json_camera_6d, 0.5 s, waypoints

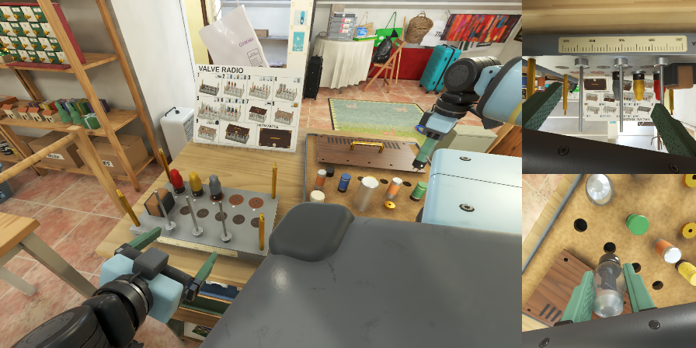R 457 -57 608, 0 77 64, -74 43 -51, 35. L -146 136 407, 21 -21 96, -92 -37 12, 110. Base. Head -55 40. Camera 1320, 0 -77 -64
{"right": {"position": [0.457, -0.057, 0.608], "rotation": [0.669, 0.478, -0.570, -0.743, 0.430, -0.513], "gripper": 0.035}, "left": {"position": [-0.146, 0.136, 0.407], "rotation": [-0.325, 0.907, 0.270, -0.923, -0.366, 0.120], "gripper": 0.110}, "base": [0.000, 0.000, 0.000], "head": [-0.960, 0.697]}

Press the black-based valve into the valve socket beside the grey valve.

{"right": {"position": [0.427, -0.122, 0.550], "rotation": [0.669, 0.477, -0.570, -0.743, 0.429, -0.514], "gripper": 0.029}, "left": {"position": [-0.146, 0.136, 0.407], "rotation": [-0.325, 0.907, 0.270, -0.923, -0.366, 0.120], "gripper": 0.110}, "base": [0.000, 0.000, 0.000], "head": [-0.958, 0.697]}
